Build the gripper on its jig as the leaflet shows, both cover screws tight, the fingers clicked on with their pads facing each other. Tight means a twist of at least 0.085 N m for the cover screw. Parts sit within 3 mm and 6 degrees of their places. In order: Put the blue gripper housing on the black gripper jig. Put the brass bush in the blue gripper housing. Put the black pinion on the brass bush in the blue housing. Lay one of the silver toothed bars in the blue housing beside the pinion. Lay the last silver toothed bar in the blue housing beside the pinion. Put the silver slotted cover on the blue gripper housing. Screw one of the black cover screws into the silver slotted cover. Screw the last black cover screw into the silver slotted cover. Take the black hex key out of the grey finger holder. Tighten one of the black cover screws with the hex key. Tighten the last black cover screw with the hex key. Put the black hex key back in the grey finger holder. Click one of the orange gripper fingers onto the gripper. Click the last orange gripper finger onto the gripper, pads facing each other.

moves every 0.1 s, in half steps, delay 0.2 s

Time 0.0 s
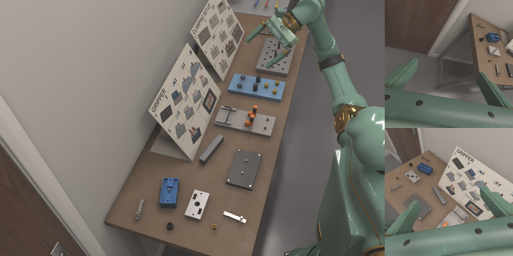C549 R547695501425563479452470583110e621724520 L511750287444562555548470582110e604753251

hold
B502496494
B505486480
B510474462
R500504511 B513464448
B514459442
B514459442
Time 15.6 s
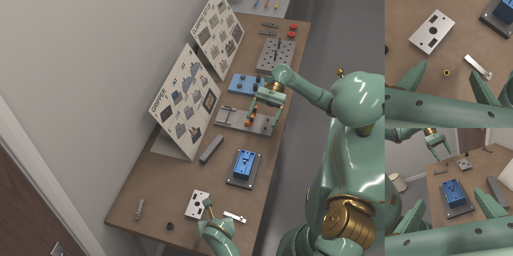C549 R553761483454538419413500549090e637781517 L506788396495581559600500509068e544755302

L500534503
L501530501
L500520500
L500512500
L500508500
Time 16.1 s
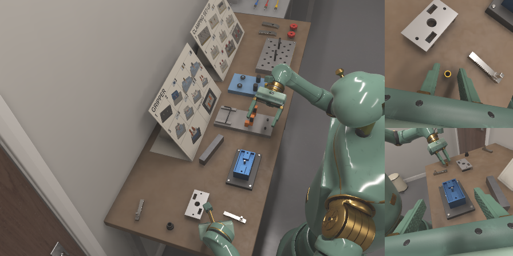C549 R553761483454538419413500549090e637781517 L506796397495581559600500508033e546759303

L500504500
hold
hold
L501500499500500500467
hold
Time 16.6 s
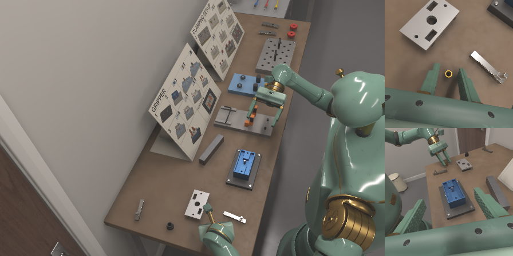C549 R553761483454538419413500549090e637781517 L506797397495581559600500508033e546759303

hold
hold
L500494500
L501474501
L503450506500502500500e487490504
L506422511500504500500e477482508
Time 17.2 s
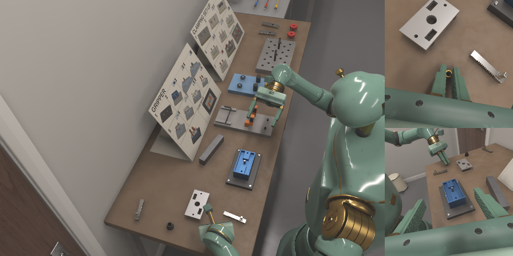C549 R553761483454538419413500549090e637781517 L506797397495581559600500508011e546758303

L510402516500506500500e467472513
L514394523500510500500e456470521
L521402535500512500500
L529420558500514500500
L541442578500518500500
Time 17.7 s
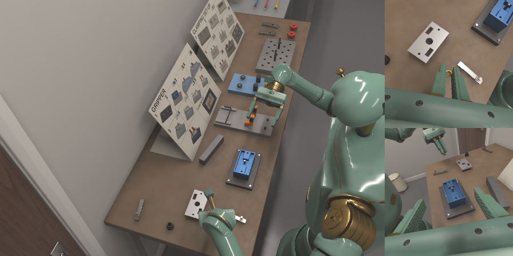C549 R553762482454538419413500549090e637781517 L508774401498581559600500503011e536752308

L549466592500520500500
L552484598501520499500
L552494598501520499500
L553498596500520500500e473512597
L553500596501520501500
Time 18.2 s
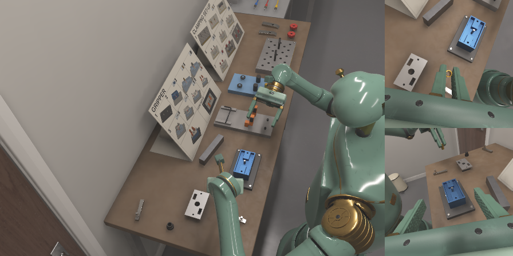C549 R553761483454538419413500549090e637781517 L520763423508581558599500486011e523752331

L553502596503520500500
L550512594503520500500
L546526589500518500500
L536544568500514500500
L524558544503508500500e521536533
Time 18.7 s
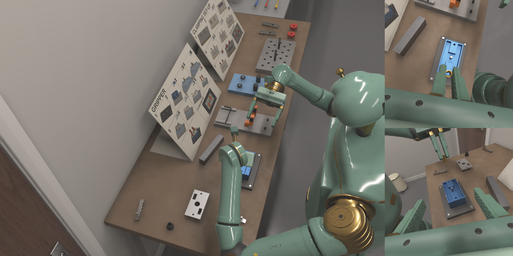C549 R553762483454538419413500549090e637780517 L534765449519581555595500468011e519753357

L513552521503504500500e520538511
L506538509
L501524504
L501514501
L500506500
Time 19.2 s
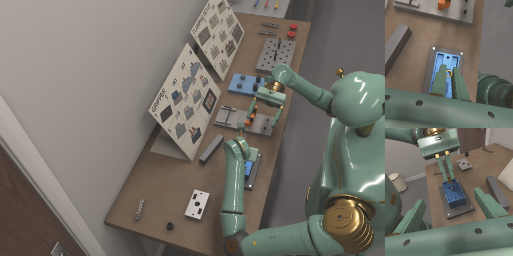C549 R553761483454538419413500549090e637781517 L538776458522581554593500462011e523760361

hold
L501500499500502500500
L501500499
hold
L499500499
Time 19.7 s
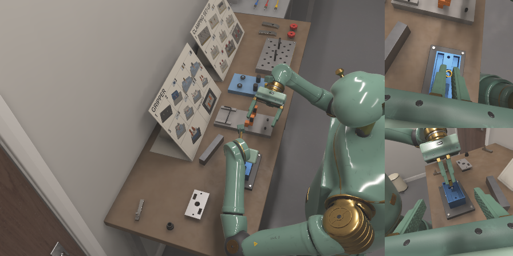C549 R553761483454538419413500549090e637781517 L538778458523581554592500462011e523760361

L497506497
L499512496
L499516496
L500514497
L500512497
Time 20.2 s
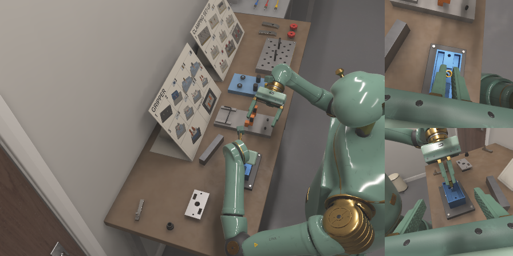C549 R553761483454538419413500549090e637781517 L538780457523581554592500461011e524761360

L500510500
L500506500
hold
hold
L500510500
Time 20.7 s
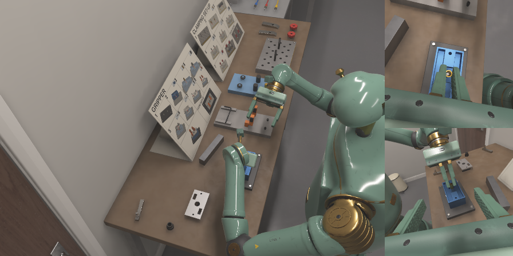C549 R553761483454538419413500549090e637781517 L538783457523581554592500461011e525762359

L500522500
L501522499
L501516499
L500508500
hold
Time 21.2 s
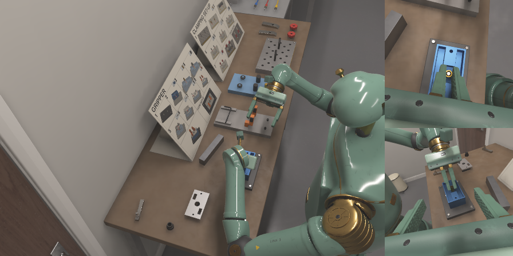C549 R553761483454538419413500549090e637781517 L538787457523581554592500462011e526764359

hold
L500502500500500500514
L500502500500500500513
L500502500
hold
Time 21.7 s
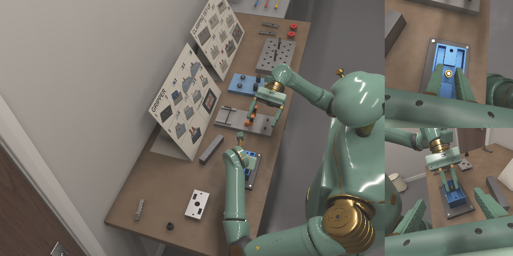C549 R553762483454538419413500549090e637781517 L538787457523581554592499461024e526764358

L501496499
L501478499
L499456499500498500500
L490432493500494500500
L477418480500488500540e480466494
L455426460503480500540
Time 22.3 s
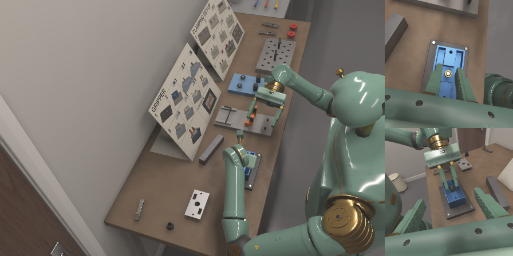C549 R553761483454538419413500549090e637781517 L537781457522581555593500463024e523760359

L432446443503472500540
L417470433501464499520
L411488427501462499500
L410498426503462500500
L411498425503462500500
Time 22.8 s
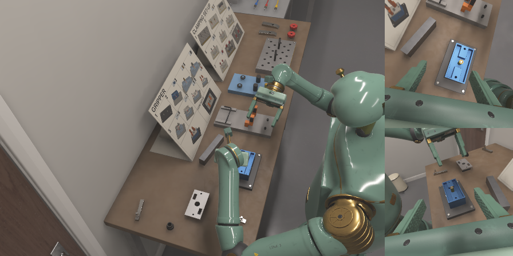C549 R553761483454538419413500549090e637780517 L521766444508580560599500487080e521755344

L411498425503462500500e520504438
L410500423503462500500
L409500425504462501500
L407500423503460503500
L410502423501460501500
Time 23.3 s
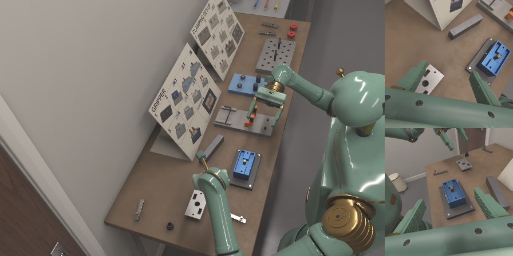C549 R553761483454538419413500549090e637780516 L497766423487578561598499522080e526755327

L413508423501462501500
L417526427503462503500
L425546436503464503500e524524482
L448564453501472501500e526534492
L470572473499480501500
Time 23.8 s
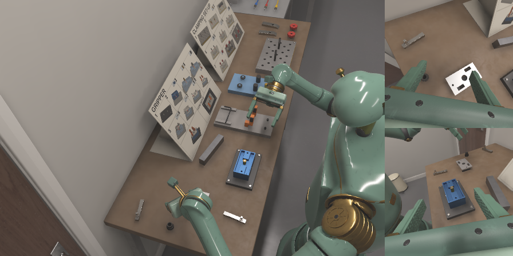C549 R553761483454538419413500549090e637780517 L473770404465576555584499555080e531756319

L486558489499488501500
L494540494501494501500
L497526497
L500516500
hold
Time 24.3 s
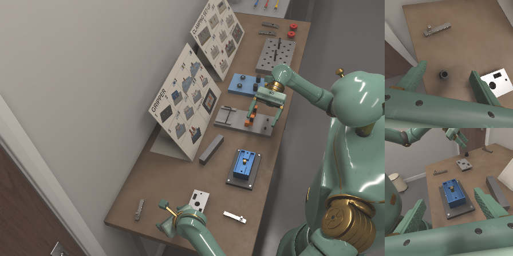C549 R553761483454538419413500549090e637780517 L466785398457575550576499565080e536762318

hold
hold
hold
L497514503499500501461
L494530506
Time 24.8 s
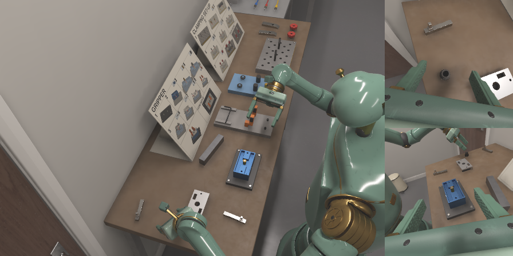C549 R553761483454538419413500549090e637780517 L466786398457575550576500565080e536763318

L496538504
L497534503
L499526501
L500518500
L501514499
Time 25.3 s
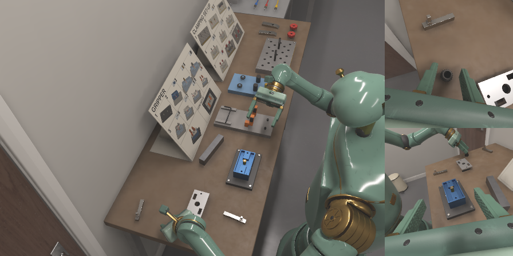C549 R553761483454538419413500549090e637781517 L465794399457575550576500565041e537766320

L501510499
hold
hold
hold
L500498500500500500460
hold
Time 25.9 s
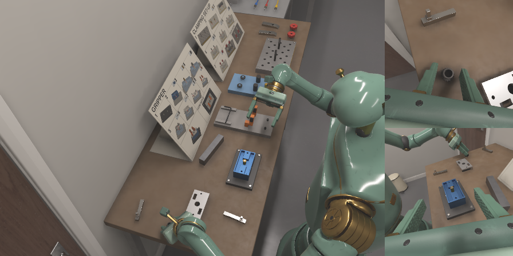C549 R553761483454538419413500549090e637780517 L465797399457575550576500565041e538767321

hold
hold
L503488500
L504464501500502500500
L507436504500506500500
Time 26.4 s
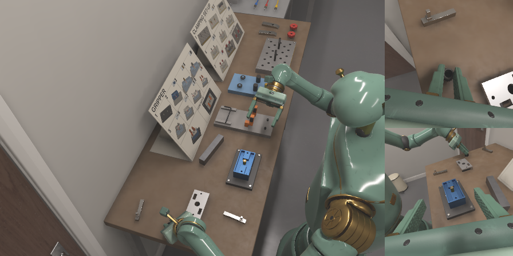C549 R553761483454538419413500549090e637781517 L465796399457575550576500565017e538767320

L511412511500510500500
L518398516500514500500
L525396520501516499500e469458503
L541408533501522499500e472466511
L558426550500528500500e473474518
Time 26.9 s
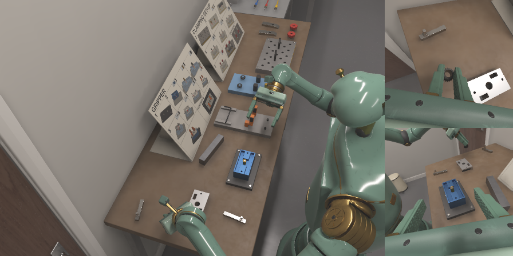C549 R553761483454538419413500549090e637781517 L468776402461575553581501559017e531757319

L573450563500534500500
L583474570500536500500
L587490571500536500500
L589496573501536499500
L590500574501536499500
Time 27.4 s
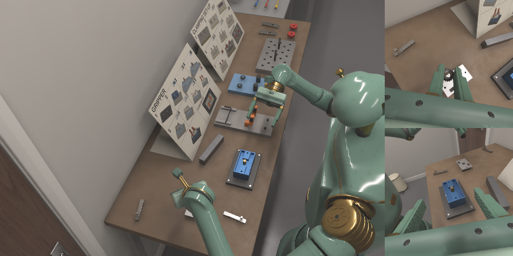C549 R553761483454538419413500549090e637781517 L486762416477575561594501535017e526753325

L592500573500536500500
L589498570500536500500e488510557
L589498570500536500500e490510564
L590500571500536500500
L590500571500536500500
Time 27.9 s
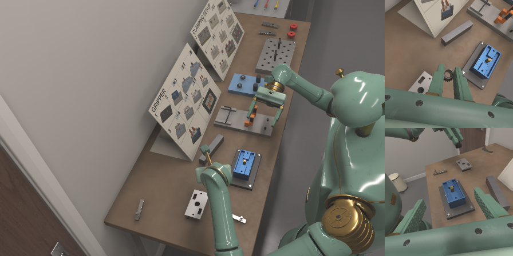C549 R553761483454538419413500549090e637780517 L510762435498575566600500502017e522755339

L589508567501536499500
L584524563501534499500
L568542551500528500500
L544554533500520500500
L525554517501512499500e520534511
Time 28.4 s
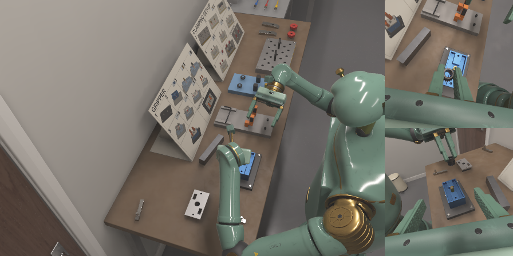C549 R553762483454538419413500549090e637780517 L533765453519576563595500470017e522758356

L513542507501506499500e517528503
L506528503e511516500
L501516501
L500508500
hold
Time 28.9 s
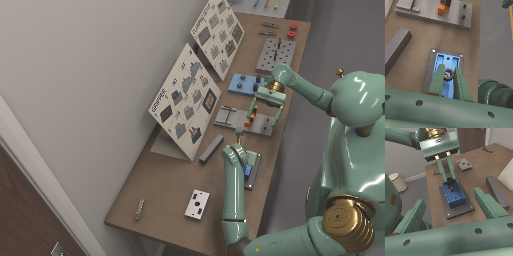C549 R553761483454538419413500549090e637780517 L538777457525575561593500462017e525763357

hold
hold
L501506499
L501512499
L501514499
L500512497
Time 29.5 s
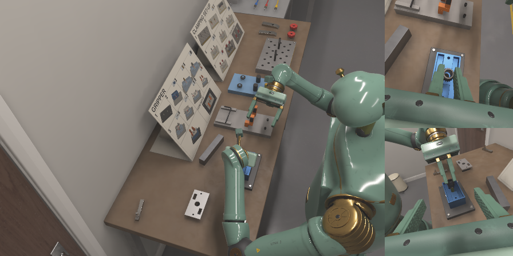C549 R553761483454538419413500549090e637780517 L538778457525575561593500462017e526764357

L499510499
L500508500
hold
hold
L501500499
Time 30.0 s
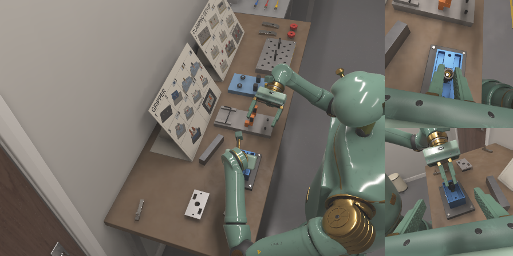C549 R553761483454538419413500549090e637780517 L538782457525575561593500462017e527765356

hold
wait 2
L500510500
L500520500
L501522499
L501516499
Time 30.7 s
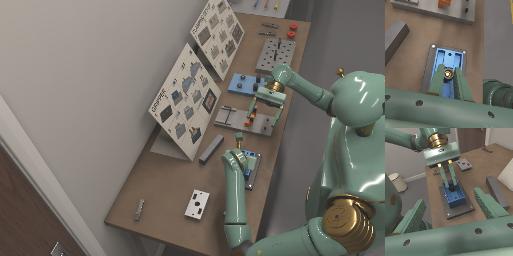C549 R553761483454538419413500549090e637780517 L538784457525575561593500462017e528766356

L500508500
hold
hold
L500506500499500501514
L500506500499500501513
hold
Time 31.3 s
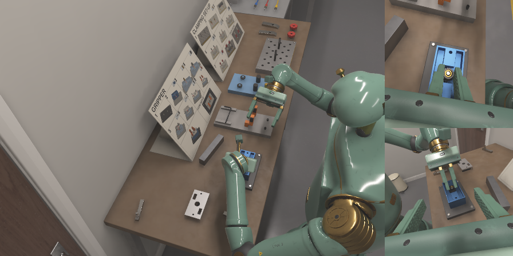C549 R553761483454538419413500549090e637780517 L538786457525575561593500462017e528767355

hold
R503498503 L501494499
R510492513 L501478499
R517488526 L499460493
R518488527 L497454466496502501500
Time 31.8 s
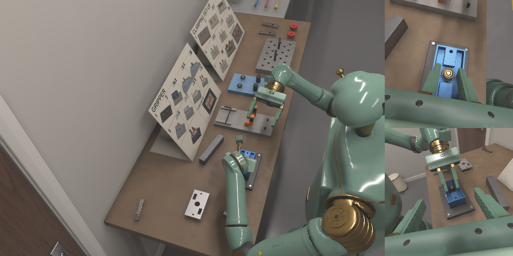C549 R553761483454538419413500549090e638780517 L538786457525575561593500462030e528767355

R513492521 L493460433487502504540
R507494513 L489478407482502507540e481462443
R506496509 L486494392476502510540e485462431
R504496504 L487502384472502511511e488456425
L487504384470504510500e492452426
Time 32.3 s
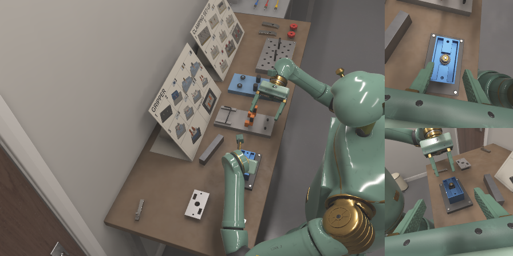C549 R556759489454538419413500549090e641778519 L536777441522582553592500461079e523758343

L485504383469504511500e498450426
L487506384472504511500
L489512401476502510500
L492522421482502507500
L495526449489502503500
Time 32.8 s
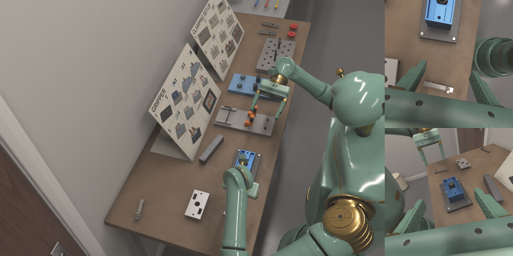C549 R557759489454538419413500549090e641777520 L532778411513594531591501459080e523746324

L497524472
L499518487497500500500
L499512496
L500506500
hold
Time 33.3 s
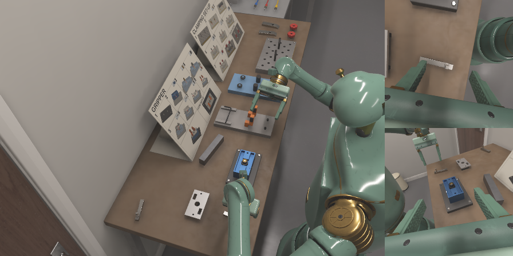C549 R557759489454538419413500549090e641777520 L531784401511596524591500458080e526745318

hold
L501516501500504500460
L501532501500506500460
L500538500500506500466
L500534500
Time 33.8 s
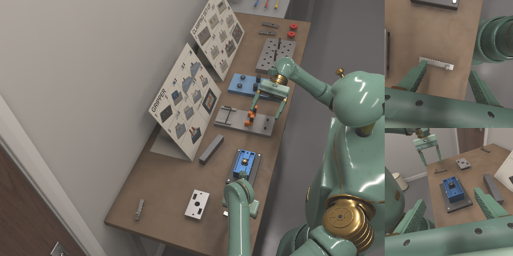C549 R557759489454538419413500549090e641777520 L531787402512597523590500457047e526747318

L500528500
L500522500
L501514499
L501508499
L500504500
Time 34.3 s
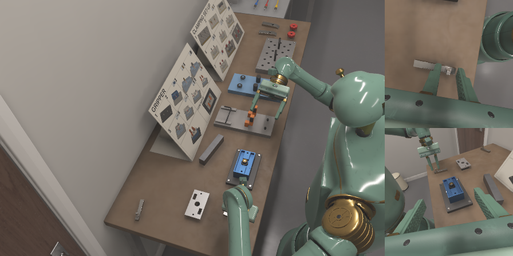C549 R557759489454538419413500549090e641777520 L531795402512596523589500455029e528749317

hold
hold
hold
L501498499500502500471
hold
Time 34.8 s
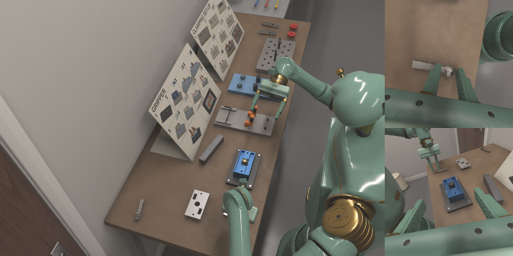C549 R557759489454538419413500549090e641777520 L531796402512597523589500455029e528750317

L500500500
hold
L501488501500498500500
L501466504500494500500
L500438508500488500500
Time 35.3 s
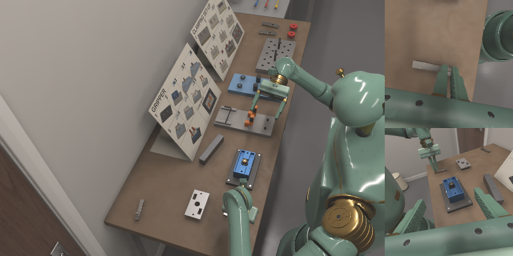C549 R557759489454538419413500549090e641778520 L531795402512597523589500455007e528749318

L501416513500484500500
L501402518500478500500
L497398525500472500500e467468541
L488408542500466500500
L477426565500458500500
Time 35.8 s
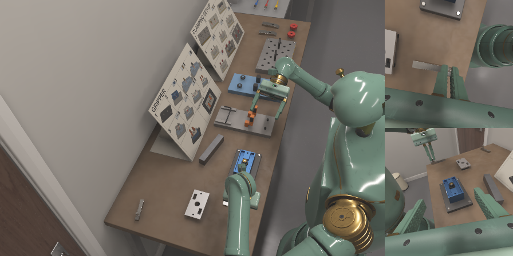C549 R557759489454538419413500549090e641778520 L530773406508597525596500471007e521741324

L466448582500450500500
L463474590501448501500
L466490596501444501500
L474496599501440501500e488482599
L491498596501436501500e494464596
